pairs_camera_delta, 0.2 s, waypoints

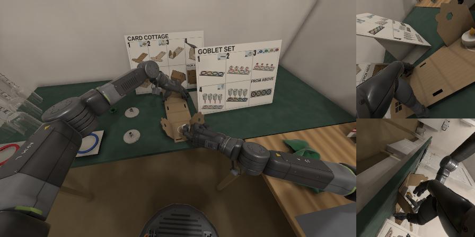R 74 35 509, -18 -55 82, -98 16 -11, 57, tips 15 10 124, 24 83 126, 6 83 125, -10 40 66, -21 39 59. L -16 -95 668, 1 55 84, -98 16 -10, 96, tips 15 18 120, 21 -110 122, 4 -109 124, -12 -109 121, -28 -102 104. Base. Head 3 40. Camera 474, -1 -64 -77

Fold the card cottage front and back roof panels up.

R: position x=-7 y=-3 z=+3 rotation rx=-2.1 ry=+0.3 rz=+0.5 grip=+1 thumb thumb_x=+0 thumb_y=-1 thumb_z=+0 index index_x=+0 index_y=+0 index_z=+0 middle middle_x=+0 middle_y=+0 middle_z=+0 ring ring_x=+0 ring_y=+0 ring_z=+0 little little_x=+0 little_y=+0 little_z=+0 | L: position x=-7 y=-1 z=+5 rotation rx=-0.6 ry=+0.8 rz=-0.4 thumb thumb_x=-1 thumb_y=-4 thumb_z=+1 index index_x=+0 index_y=+6 index_z=+2 middle middle_x=+0 middle_y=+2 middle_z=+0 ring ring_x=+0 ring_y=+3 ring_z=+1 little little_x=+0 little_y=+0 little_z=+0 | base forward=+0 left=+0 turn_left=+0.0
